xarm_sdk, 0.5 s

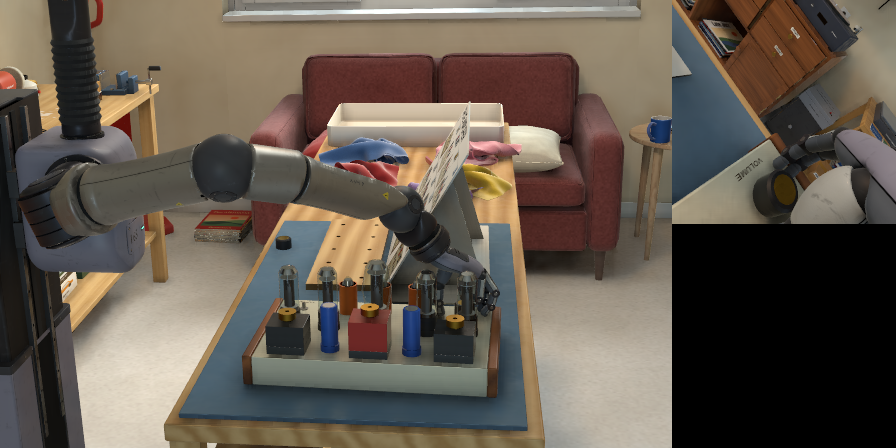R 651 -30 65, 0 5 -100, 98 18 1, 53, tips 13 5 104, 20 69 105, 6 72 105, -8 34 55. Base. Camera 668 -1572 718, -13 94 -31, 99 13 -3
arm.set_servo_cartesian([650.9, -30.4, 65.1, 179.5, -3.0, 100.3])
arm.set_gripper_position(556)
arm.move_thumb(12.7, 5.0, 104.2)
arm.move_index(20.2, 69.0, 105.4)
arm.move_middle(5.6, 71.6, 105.0)
arm.move_ring(-8.3, 33.6, 54.9)
base.move(0.0, 0.0, 0.0)

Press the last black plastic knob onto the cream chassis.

arm.set_servo_cartesian([635.6, -18.1, 131.1, 179.9, -2.5, 101.3])
arm.set_gripper_position(493)
arm.move_thumb(12.8, 9.7, 104.4)
arm.move_index(19.9, 68.6, 105.2)
arm.move_middle(5.5, 68.9, 105.2)
arm.move_ring(-8.3, 33.6, 55.8)
